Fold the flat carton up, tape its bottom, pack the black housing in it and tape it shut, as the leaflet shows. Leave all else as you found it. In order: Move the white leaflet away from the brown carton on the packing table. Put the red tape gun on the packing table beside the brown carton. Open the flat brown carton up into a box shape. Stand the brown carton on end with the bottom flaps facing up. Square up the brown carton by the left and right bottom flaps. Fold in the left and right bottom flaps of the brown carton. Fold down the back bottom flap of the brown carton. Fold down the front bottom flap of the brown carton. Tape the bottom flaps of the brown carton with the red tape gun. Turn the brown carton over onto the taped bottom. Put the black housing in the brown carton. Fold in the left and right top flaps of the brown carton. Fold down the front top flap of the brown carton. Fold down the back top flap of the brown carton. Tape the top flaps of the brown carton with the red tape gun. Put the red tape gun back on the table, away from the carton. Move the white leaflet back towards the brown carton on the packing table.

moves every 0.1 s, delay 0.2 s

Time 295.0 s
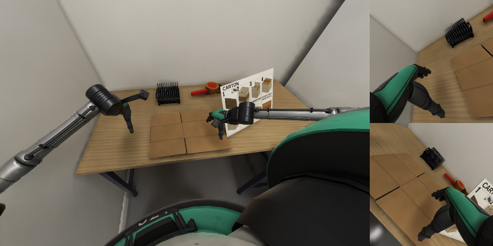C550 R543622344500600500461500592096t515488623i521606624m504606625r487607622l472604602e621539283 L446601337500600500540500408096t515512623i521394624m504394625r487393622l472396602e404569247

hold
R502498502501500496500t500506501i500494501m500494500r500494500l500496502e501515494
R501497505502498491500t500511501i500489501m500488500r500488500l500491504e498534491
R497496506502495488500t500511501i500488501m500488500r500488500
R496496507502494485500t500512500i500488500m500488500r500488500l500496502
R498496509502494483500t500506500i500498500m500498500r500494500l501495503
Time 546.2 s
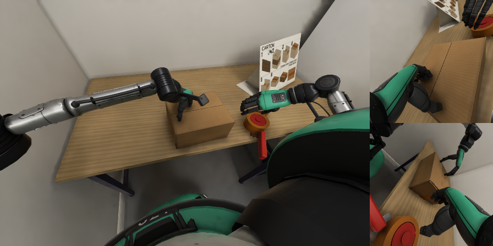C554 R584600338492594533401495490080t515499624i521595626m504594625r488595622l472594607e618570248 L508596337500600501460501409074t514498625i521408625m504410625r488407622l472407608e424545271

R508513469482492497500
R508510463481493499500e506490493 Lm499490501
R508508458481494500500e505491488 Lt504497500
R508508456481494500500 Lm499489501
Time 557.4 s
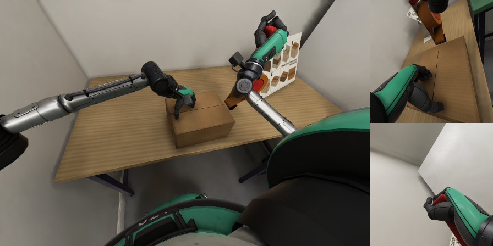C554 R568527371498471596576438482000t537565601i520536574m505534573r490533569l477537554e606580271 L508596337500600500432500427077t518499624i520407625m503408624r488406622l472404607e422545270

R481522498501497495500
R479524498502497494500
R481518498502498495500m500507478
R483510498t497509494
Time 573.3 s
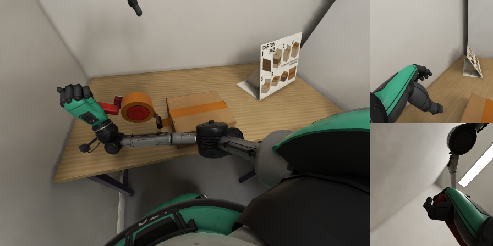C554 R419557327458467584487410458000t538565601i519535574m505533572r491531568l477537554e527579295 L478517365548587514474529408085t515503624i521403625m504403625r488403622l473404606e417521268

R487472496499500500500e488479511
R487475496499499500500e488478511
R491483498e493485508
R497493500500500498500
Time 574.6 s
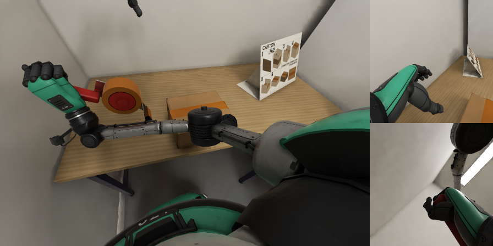C554 R419543328458473586487408464000t538565602i520535574m505533572r491531568l477537554e532572304 L478517365548586514475529408085t515503624i521403625m504403625r488403622l473404606e418521268

R552487518486497486500e567493515
R550490516486496486500i501507478m501508482e565487511
R549497516486494487500e565483507
R548503517486493488500e565477502
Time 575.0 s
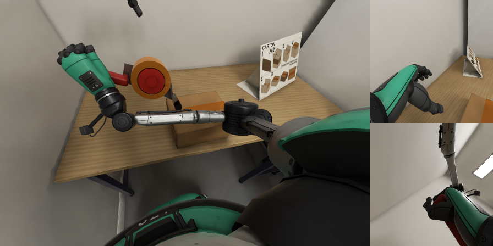C554 R443539337451501587468407483000t538565602i520535574m505533572r491531567l477537554e559570311 L478517365548587514474529408085t515503624i521403625m504403625r488403622l473404606e417521268

R546508517487492488500
R543508516487491489500
R540512516487490489500t495508494
R539514517488489490500
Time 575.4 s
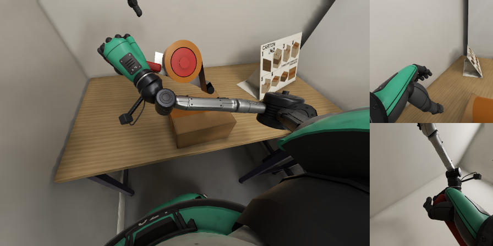C554 R461543344443524578456410496000t538565602i520535574m506533572r491531567l477537554e585560310 L478517365548587514474529408085t515503624i521403625m504403625r488403622l473404606e417521268

R539517517488488490500
R538517516489487490500
R532515512492489492500t496507496
R525512508494491493500
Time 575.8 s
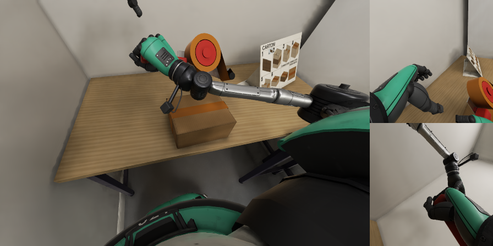C554 R475549350435541564448415501000t538566600i520535574m506533572r491531567l477537554e604550301 L478517365548587514474529408085t515503624i521403625m504403625r488403622l473404606e417521268

R521510506496492494500t496507497
R521509506497493494500
R522511504496493493500t496507497
R523511504496493494500t496507496m500508481e504521483
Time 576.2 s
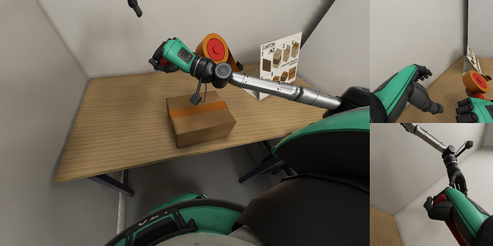C554 R485555353430550551442419501000t538566601i520535574m506533572r491531567l477537554e610553294 L478517365548587514474529408085t515503624i521403625m504403625r488403622l473404606e417521268

R524510503497493494500e503518484
R524511503497493494500
R531513500497492493500t496507496
R541518497496489491500
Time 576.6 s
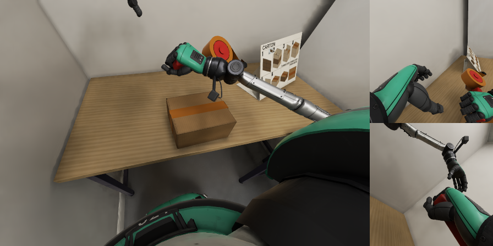C554 R494560354428557540438422499000t538566602i520535574m505533572r491531567l477537554e610563287 L478517365548587514474529408085t515503624i521403625m504403625r488403622l473404606e417521268

R548519493495487490500r500511478
R550518491495487490500e516485487
R550516489496488490500e516482488
R549514488497489490500t496506496e514483488
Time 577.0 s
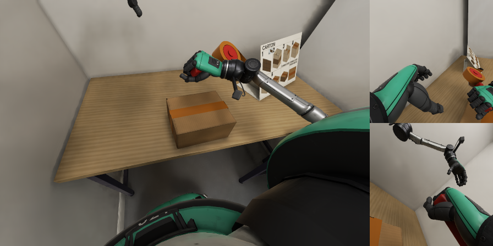C554 R511568352428566524432427495000t538566602i520535574m505533572r491531567l477537554e615563279 L478517365548587514474529408085t515503624i521403625m504403625r488403622l473404606e417521268

R546513487497490489500
R544515485498490489500
R543517484498491489500t496506497
R544519482498492489500
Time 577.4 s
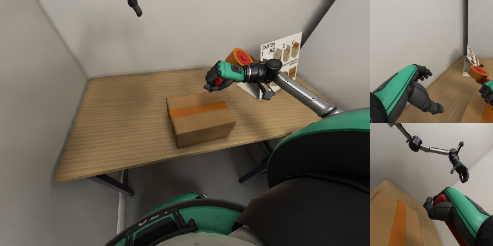C554 R533576345434575508425435487000t538566601i520535574m505533572r491531567l477537554e619559273 L478517365548587514474529408085t515503624i521403625m504403625r488403622l473404606e417521268

R544520479498492489500e507495485
R544522476499492490500e506497483
R542522474499492490500
R541523473499492490500t496506497
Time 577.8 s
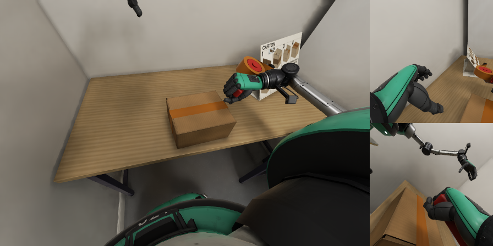C554 R550584338442581499420443482000t538566601i520535574m505533572r491531567l477537554e622559266 L478517365548587514474529408085t515503624i521403625m504403625r488403622l473404606e417521267

R538525472498491490500
R534529472498491490500e504497485
R530530470499492491500e506492484
R527530468499492491500e505493482
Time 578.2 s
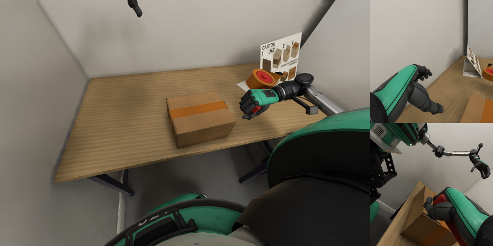C554 R567595326451587490417450475000t538565601i520535574m505533572r491531567l477537554e623561258 L478517365548587514474529408085t515503624i521403625m504403625r488403622l473404606e417521268

R524529466499492491500e503495482
R523529465499491492500
R523530464500491492500
R522533464500492492500m500508482
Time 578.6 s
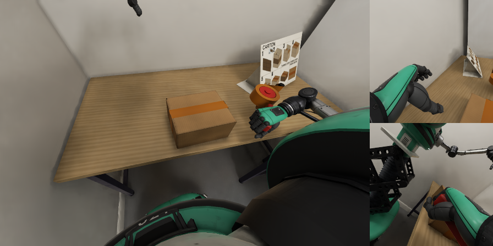C554 R581610310463591481416458467000t538565601i520535574m505533572r491531567l477537554e624559251 L478517365548587514474529408085t515503624i521403625m504403625r488403622l473404606e417521268

R515535474500494494500e500500490
R506537489e499502502
R501527499
R500512502
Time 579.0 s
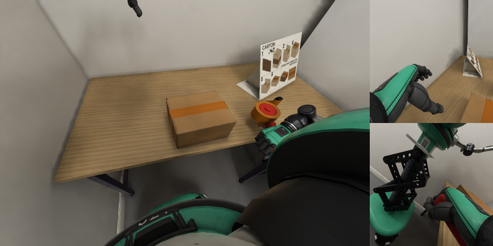C554 R588623299470592475416462461000t538565601i520535574m505533572r491531567l477537554e624559248 L478517365548587514474529408085t515503624i521403625m504403625r488403622l473404606e417521268

Rt496505497r501511478
hold
hold
hold
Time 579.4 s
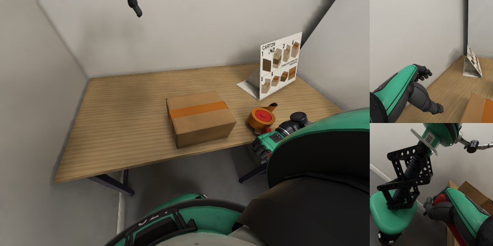C554 R588629299470592475416462461000t538565601i520535574m505533572r491531567l477537554e623560249 L478517365548587514474529408085t515503624i521403625m504403625r488403622l473404606e417521268

R499506502503500499500
R498513503504500499500t496505498
R498517503
R499516503504500500500
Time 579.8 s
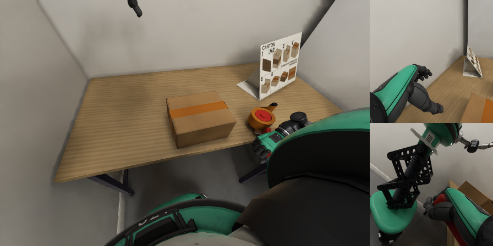C554 R587631300471592476416463461000t538565601i520535574m505533572r491531567l477537554e623562250 L478517365548587514474529408085t515503624i521403625m504403625r488403622l473404606e417521268

R500514503
R500510501
R500505500t496506497
hold
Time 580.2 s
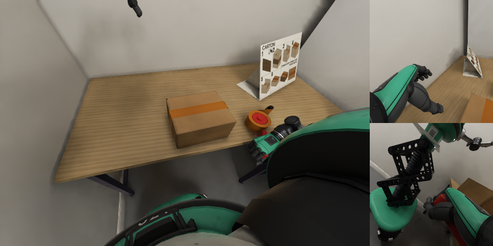C554 R587638301470593478416463460000t538565602i520535574m505533572r491531567l477537554e621564252 L478517365548587514474529408085t515503624i521403625m504403625r488403622l473404606e417521268

hold
hold
Rt498500500i501505492m500504494r500503495
Rt499495505i501502502m500504497
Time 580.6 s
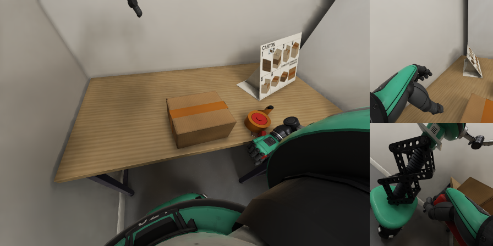C554 R587638301471593479416465459000t538565602i520535574m505533572r491531567l477537554e622564252 L478517365548587514474529408085t515503624i521403625m504403625r488403622l473404606e417521268

Rt495476518i501507530m500505513r499502505l502498505
Rt488451523i502535549m499532543r498515537l502498527
Rt481437515i500563542m499562548r496552554l498522550
Rt483449503i500557517m499557532r497566543l491559544
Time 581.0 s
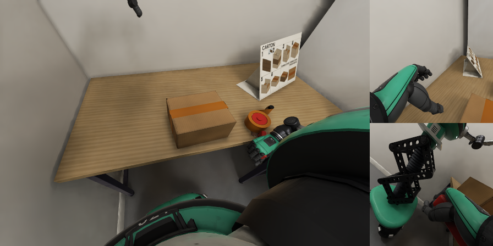C554 R587638301471594480416465459000t535539620i520545609m505541594r490533581l479533564e622564252 L478517365548587514474529408085t515503624i521403625m504403625r488403622l473404606e417521268

Rt488471496i500532499m500535507r499556514l493562519
Rt491485496i500512497m500518500r501527499l498543495
Rt494491497r500512497l501516494
Rl501508496
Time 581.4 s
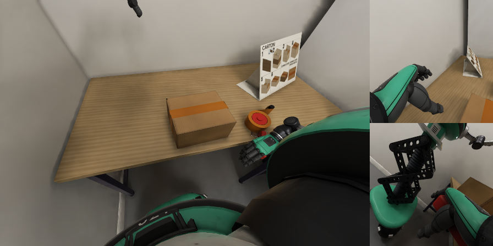C554 R587638301471594480416465459096t516488623i521603625m504601626r488602623l471596606e622564252 L478517365548587514474529408085t515503624i521403625m504403625r488403622l473404606e417521268

Rt498498499m500501500r500502499
R501501499499501499500t500502501i500499501m500498500r500498500l501500500
R503500499498503495500t502510503i500497501r500494500l500497502
R505498499497505491500t502517505i500494502m500497500
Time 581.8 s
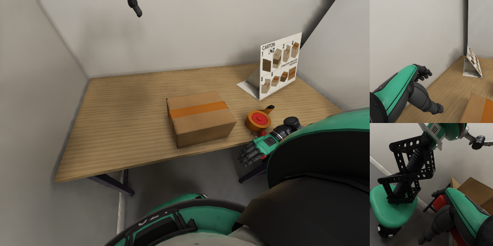C554 R587638301472594480416466459096t513483621i521605625m504606626r487606621l472603603e622564252 L478517365548587514474529408085t515503624i521403625m504403625r488403622l473404606e417521268

R506497499496506488500t502505502i500501500m500499500r500501500l500501499e506487496
R506496498496507486500
R506494498496506486500t501495499i500503499
R505490498496506488500t500497499
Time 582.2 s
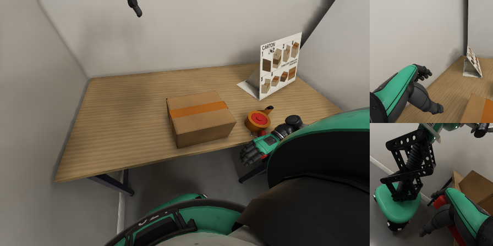C554 R590637301486596477408479467096t515493625i521603625m504604626r487604622l472602603e624560250 L478517365548587514474529408085t515503624i521403625m504403625r488403622l473404606e417521268

R503479500497504493500e500499490
R501468500499502497500e499502486
R499458501500500499500
R498454502
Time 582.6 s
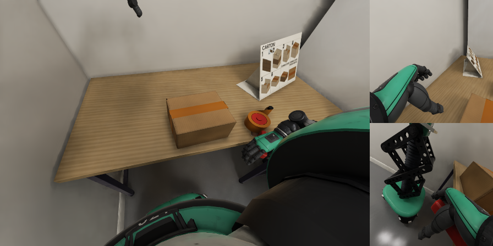C554 R592629301495597475404488473096t515490624i521603625m504604626r487605622l472603603e624558246 L478517365548587514474529408085t515503624i521403625m504403625r488403622l473404606e417521268

R499453511
R501457520499501500500 L500500500
R504468527501506501500
R508479530504512501500
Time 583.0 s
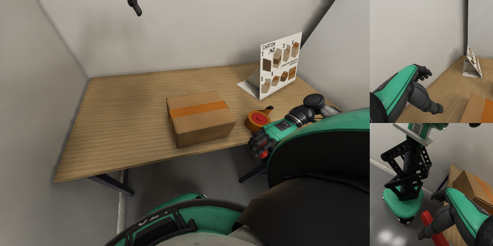C554 R592610305496597475404489474096t515490624i521603625m504604626r487605622l472603603e625556246 L478517365548587514474529408085t515503624i521403625m504403625r488403622l473404606e417521268

R510490533506516502500e500500507
R511497536507518502500e500500508
R511500536507519501500
R511501536507519501500
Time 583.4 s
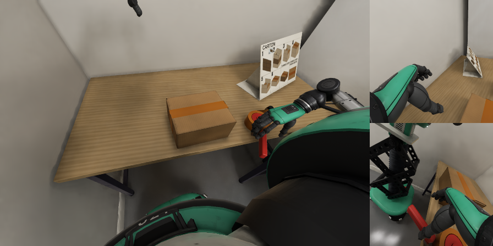C554 R595604319489598483401488493096t515490624i521603625m504604626r487605622l472603603e625556250 L478517365548587514474529408085t515503624i521403625m504403625r488403622l473404606e417521268

R511501535507518501500
R511500535508518501500
R511499536508518501500
R509499535507517501500
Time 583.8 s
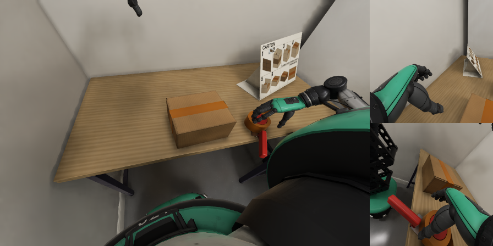C554 R599604334485599496403486519096t515490624i521603625m504604626r487605622l472603603e624558253 L478517365548587514474529408085t515503624i521403625m504403625r488403622l473404606e417521268

R506500523505511501500e499501504
Re500499500
R500500501501501500500
hold
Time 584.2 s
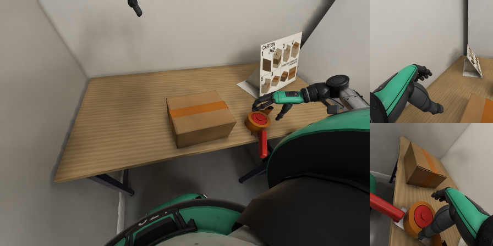C554 R602604344483598505407482533096t515490624i521603625m504604626r487605622l472603603e624559255 L478517365548587514474529408085t515503624i521403625m504403625r488403622l473404606e417521268

hold
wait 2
R500500499
R499499498
hold
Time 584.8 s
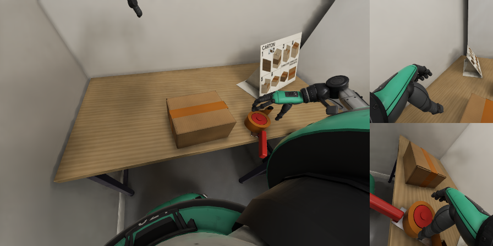C554 R602605344483598505407482533096t515490624i521603625m504604626r487605622l472603603e624559255 L478517365548587514474529408085t515503624i521403625m504403625r488403622l473404606e417521268

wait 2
Rt500499500i500502499m500501500
Rt500493497i500509496m500505497r500502499l500501500
Rt497485493i500518491m500514493r500509495l499505497
Rt501479486i500523485m500517489r500518490l499511492
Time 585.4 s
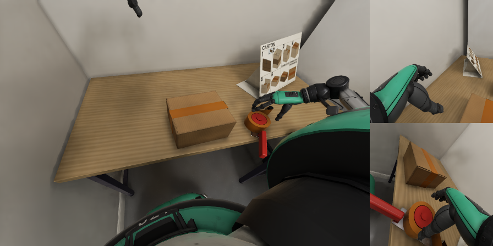C554 R602604344483598505407482533096t515485622i521606624m504607624r487606621l472604602e624559254 L478517365548587514474529408085t515503624i521403625m504403625r488403622l473404606e417521268

Rt501482486i500520484m500516488r500519488l498517485
Rt500489490i500511489m500512490l499515486
Rt497496496m500509494r500509493
Rt500499498r500505495
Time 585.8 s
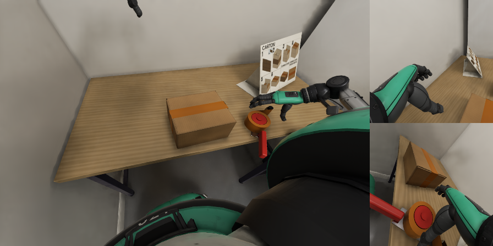C554 R602604344483598505407482533096t515465608i521628608m504626611r487626609l471618591e624559254 L478517365548587514474529408085t515503624i521403625m504403625r488403622l473404606e417521268

Rl499504496
Re498505500
Rl499504495e494514501
R500500500l499503496e489522502
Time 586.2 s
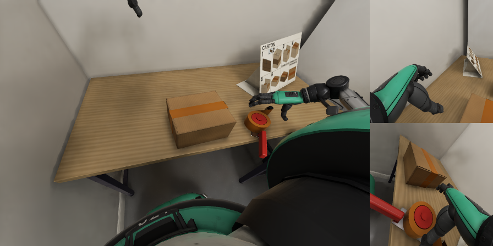C554 R602604344483598505407482533096t515464606i521629607m504630608r487631604l470622587e624560254 L478517365548587514474529408085t515503624i521403625m504403625r488403622l473404606e417521268

Re486525503
Re485525505
Re484524506
Re487519506
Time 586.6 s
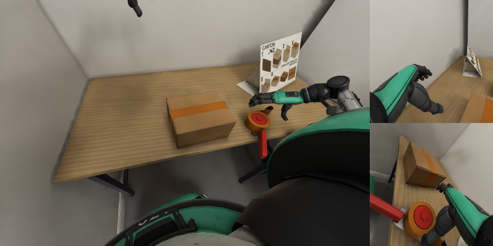C554 R602604344483598505407482533096t515464606i521629607m504631608r487631604l470623586e618569256 L478517365548587514474529408085t515503624i521403625m504403625r488403622l473404606e417521268

hold
hold
hold
hold
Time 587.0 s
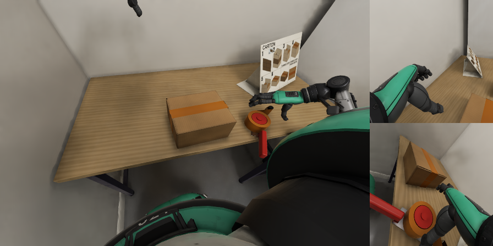C554 R602604344483598505407482533096t515464606i521629607m504631608r487631604l470623586e615574257 L478517365548587514474529408085t515503624i521403625m504403625r488403622l473404606e417521268

hold
R499506500500507500500t500504505i500495504m500494504r500495505l501497504
R498513500500513500500
R498518499501516499500i500495504m500495504
R498518499501516499500t500503503i500497503m500497503r500497503
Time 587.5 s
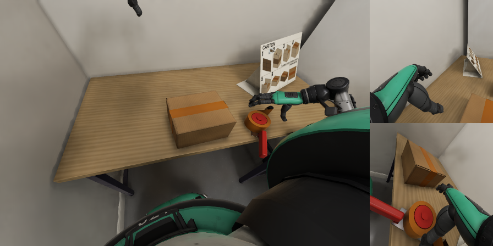C554 R601608344484598507412483544096t515467610i521625611m504625612r487626608l471619590e614576254 L478517365548587514474529408085t515503624i521403625m504403625r488403622l473404606e417521268

R499519499500511500500t500502501i500499500m499500500r500498502
R499521499500506500500t500510505i500494503m500497501
R499522499t500501501i500499500m500499500
R500521499t500506503i500496502m500497501
